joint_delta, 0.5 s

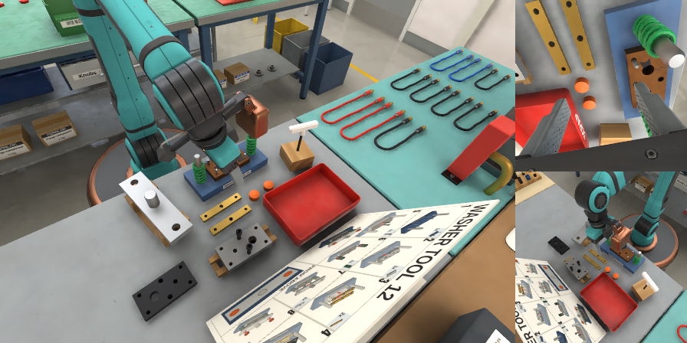R joints -5 -10 110 16 80 -96, 545 103 111, -3 27 -96, -99 -14 0, 72. Camera 892 -63 575, -51 37 -77, 52 85 6

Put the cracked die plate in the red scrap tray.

R472438578555481512500
